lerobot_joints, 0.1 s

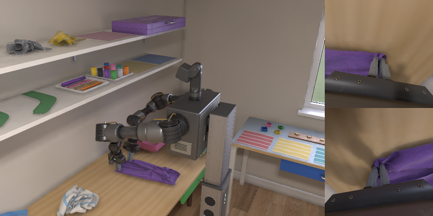R joints 75 13 -108 81 -55 -11 67, 529 -69 19, 7 18 -98, -100 3 -7, 8. L joints 79 10 -117 79 -49 -5 67, 535 61 18, 6 -18 -98, 100 -3 7, 7. Torso joints 775. Base. Camera -472 1421 1152, 42 -82 -38, -89 -46 2
{"right_j1.pos": 75.1, "right_j2.pos": 13.1, "right_j3.pos": -108.3, "right_j4.pos": 80.7, "right_j5.pos": -55.1, "right_j6.pos": -10.5, "right_j7.pos": 67.3, "right_grip.pos": 8, "left_j1.pos": 79.4, "left_j2.pos": 9.6, "left_j3.pos": -117.1, "left_j4.pos": 78.8, "left_j5.pos": -49.1, "left_j6.pos": -4.7, "left_j7.pos": 67.3, "left_grip.pos": 6, "t1.pos": 775.2, "forward.pos": 0.0, "left.pos": 0.0, "turn_left.pos": 0.0}

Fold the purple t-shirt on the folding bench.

{"right_j1.pos": 74.8, "right_j2.pos": 13.0, "right_j3.pos": -108.4, "right_j4.pos": 81.0, "right_j5.pos": -55.0, "right_j6.pos": -11.1, "right_j7.pos": 67.4, "right_grip.pos": 8, "left_j1.pos": 78.9, "left_j2.pos": 9.7, "left_j3.pos": -117.2, "left_j4.pos": 79.0, "left_j5.pos": -48.8, "left_j6.pos": -5.1, "left_j7.pos": 67.2, "left_grip.pos": 2, "t1.pos": 774.8, "forward.pos": 0.1, "left.pos": 0.0, "turn_left.pos": 0.0}
